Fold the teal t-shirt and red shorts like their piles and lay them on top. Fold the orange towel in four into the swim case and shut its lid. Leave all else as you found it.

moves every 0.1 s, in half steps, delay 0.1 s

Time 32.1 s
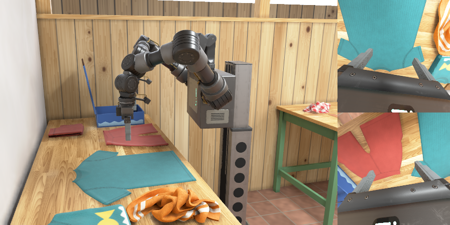C514 R450595666500600500514500401110e460514727 L455601562500600500514500401110e514510548

hold
B500500502
B500500507
B500500514
B500500521
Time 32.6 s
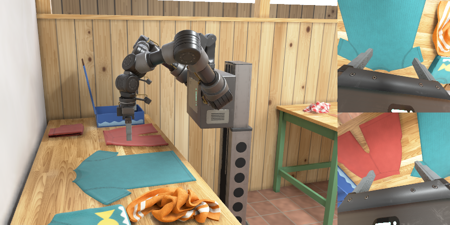C514 R450595665500600500515500401110e460514726 L457601561500600500515500401110e515510548

B500500528
L503500498 B500500534
B500500540
R502500499 B500500546
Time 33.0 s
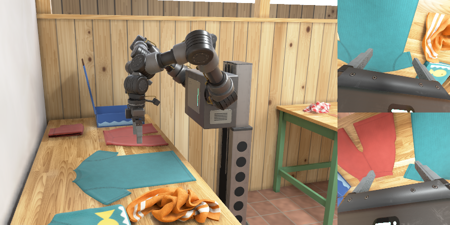C514 R452595653500600500526500403110e455514714 L470601550500600500526500403110e530510543

B500500553
L502500499 B500500557
R502498499 B500500561
B500500567
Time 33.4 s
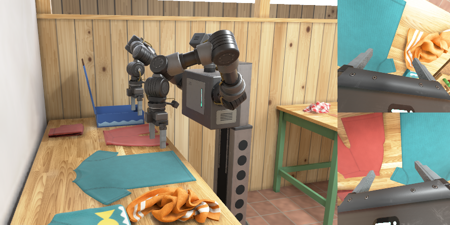C514 R457595636500600500540500408110e451514700 L490601538500600500540500408110e547510540

R502500499 B500500570
B500500575
L502500499 B500500577
B500500579
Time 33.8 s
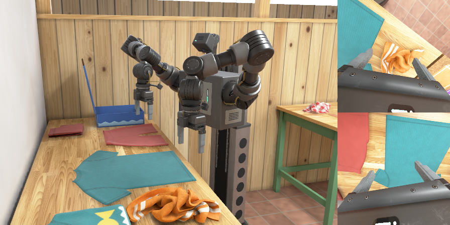C514 R471595611500600500561500421110e450514668 L527601524500600500561500421110e585510540

B500500581
L501498502 B500500583
B500500584
B500500584
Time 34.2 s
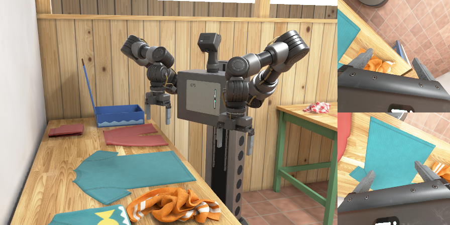C514 R488595592500600500577500436110e454514647 L562601519500600500577500436110e610510547

R500498500 B500500584
B500500582
B500500581
B500500580
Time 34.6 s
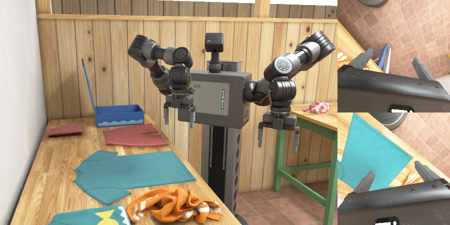C514 R515595574500600500592500461110e469514614 L607601525500600500592500461110e649510568

B500500576
B500500574
B500500570
B500500566
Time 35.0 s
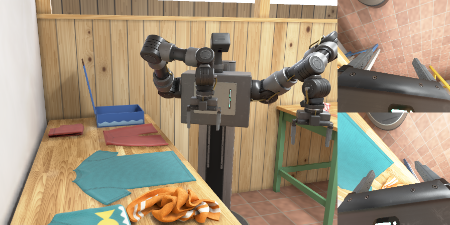C514 R540595566500600500598500482110e485514595 L640601539500600500598500482110e671510590

R498500501 B500500561
L497500499 B500500556
B500500551
R498500501 B500500545
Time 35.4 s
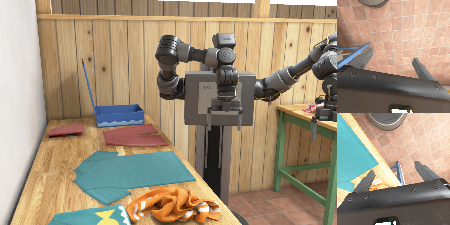C514 R559595563500600500600500500110e501514582 L663601554500600500600500500110e685510610

B500500539
B500500533
L497498499 B500500526
R497500499 B500500519
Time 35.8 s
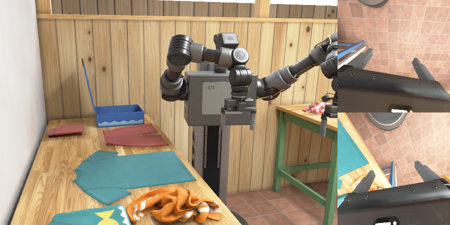C514 R570595564500600500600500509110e509514577 L674601564500600500600500509110e690510620

B500500512
L496500498
R497500499 B505500501
B515500500
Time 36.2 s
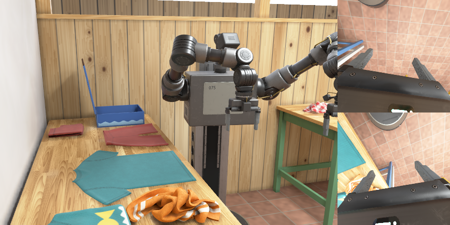C514 R573595564500600500599500512110e513514575 L677601567500600500599500512110e692510625

B527500500
B538500500
L503504493 B548500500
B556500500
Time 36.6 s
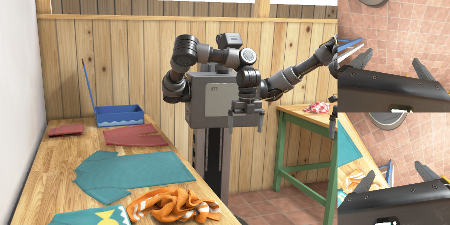C514 R575595548500600500599500512110e515514559 L679601551500600500599500512110e694510609

B561500500
B563500500
B562500500
B560500501
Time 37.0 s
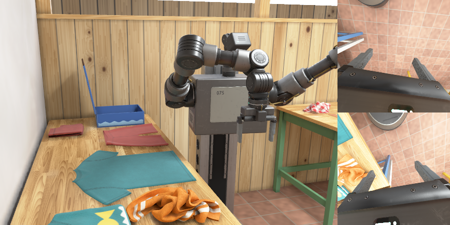C514 R578595524500600500599500512110e517514539 L682601527500600500599500512110e697510589

R499498503 B555500501
B547500500
B538500500
B527500500
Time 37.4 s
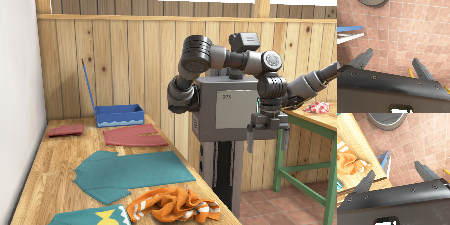C514 R581595501500600500599500512110e520514515 L685601504500600500599500512110e700510565

B515500500
B504500499
B500500494
B499500486
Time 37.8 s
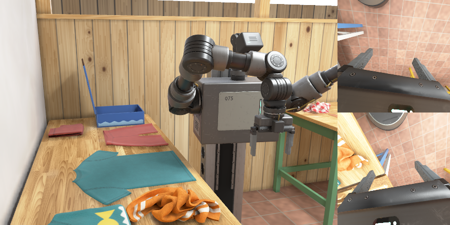C514 R582595496500600500599500512110e521514507 L686601499500600500599500512110e701510558

B500500478
L497502495 B500500471
B500500464
L497498499 B500500457
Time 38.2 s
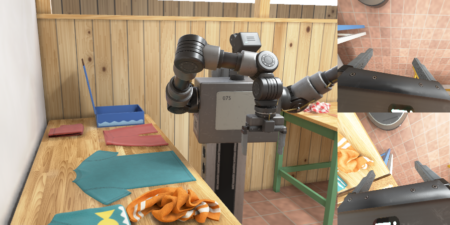C514 R573595495500600500600500505110e515514510 L677601491500600500600500505110e697510550

R497498502 B500500451
B499500445
L497500499 B499500440
R498500501 B500500435
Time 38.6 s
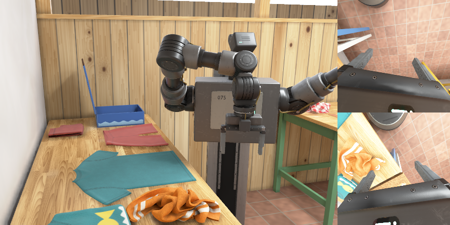C514 R553595497500600500599500487110e497514524 L654601474500600500599500487110e683510527

B501500431
B500500426
L497500499 B500500423
B500500420
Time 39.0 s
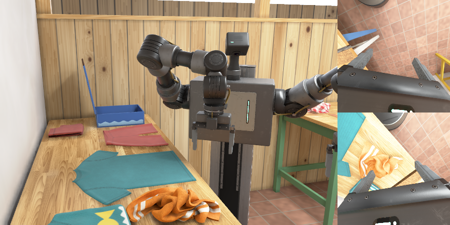C514 R528595504500600500594500465110e480514542 L622601460500600500594500465110e662510504

B500500419
R498500501 B500500418
B500500416
B500500416
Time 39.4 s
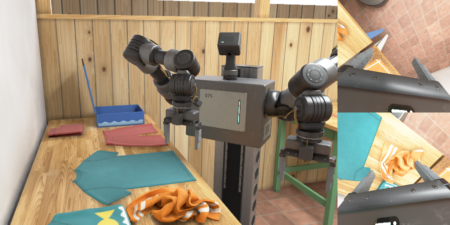C514 R506595516500600500584500446110e469514561 L588601452500600500584500446110e640510489

B500500418
B500500419
B500500421
B500500424
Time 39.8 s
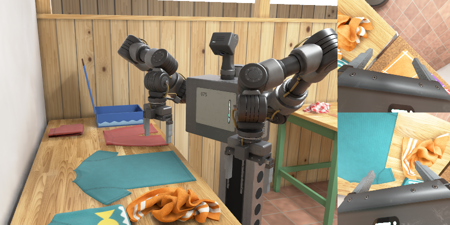C514 R483595538500600500566500425110e458514595 L543601454500600500566500425110e600510474

B500500426
B500500431
B500500435
B500500440
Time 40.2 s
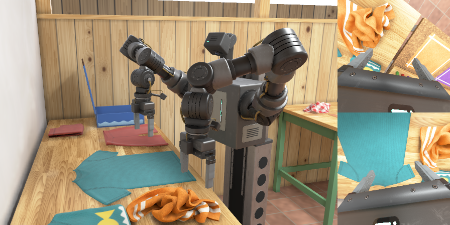C514 R469595559500600500548500412110e458514620 L511601464500600500548500412110e570510471

L502500499 B500500446
B500500452
L503500498 B500500457
R502500499 B500500465
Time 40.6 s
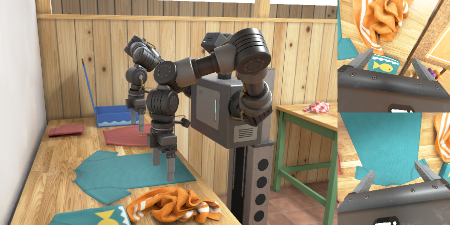C514 R463595575500600500534500406110e461514637 L489601475500600500534500406110e549510473

B500500472
B500500478
R501498497 L502500499 B500500486
L503500498 B500500493
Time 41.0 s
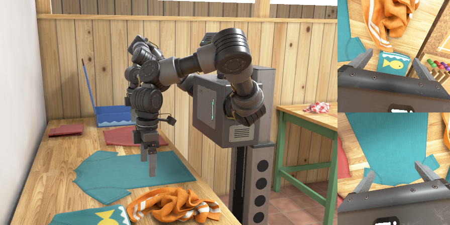C514 R461595583500600500528500404110e462514643 L481601480500600500528500404110e541510475

hold
R502500499
hold
hold
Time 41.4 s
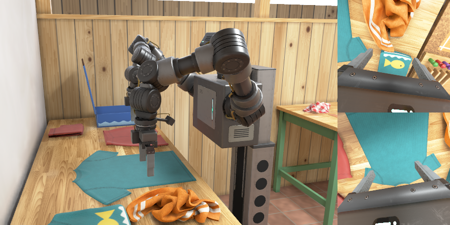C514 R461595583500600500527500404110e463514644 L480601481500600500527500404110e540510475

hold
R500496500 L500496500
R500486500e500486500 L500486500e500488500
R500474500e500474500 L500474500e500474500
R501464502e500464500 L501464502e500462500
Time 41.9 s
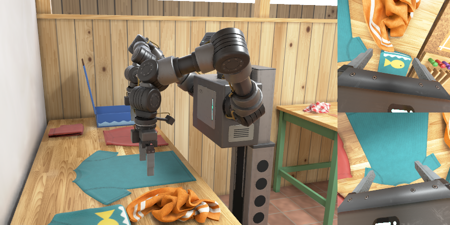C514 R461593583500600500527500404110e463513644 L480600481500600500527500404110e540509475

R501456502e501458502 L501454502e501458502
R501446502e504452502 L500446500e502452503
R500450500e503454501 L500452500e501454502
R500458500e500458500 L500458500e500458500
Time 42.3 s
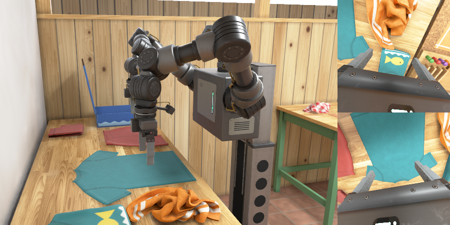C514 R461583583500600500527500404110e464502645 L480589481500600500527500404110e541498475

R500460500e499458498 L500458500e500458500
R500458500e500458500 L500456500e500456500
R500456500e500456500 L501456502e500456500
R501456502e500456500 L501456502e500456500
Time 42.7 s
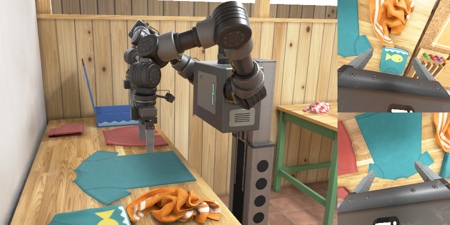C514 R461574583500600500527500404110e464493644 L480580481500600500527500404110e541489475

R501454502e500456500 L500456500e500456500
R500454500e500456500 L500456500e500456500
R500458500e500456500 L500456500e500458500
R500460500e500458500 L500458500e500458500
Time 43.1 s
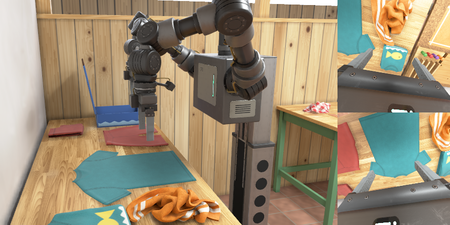C514 R461564583500600500527500404110e464483644 L480571481500600500527500404110e541480475

R500460500e499460498 L500460500e500460500
R500460500e499460498 L501460502e500460500
R500458500e500458500 L501458502e500458500
R500458500e500458500 L500458500e500458500
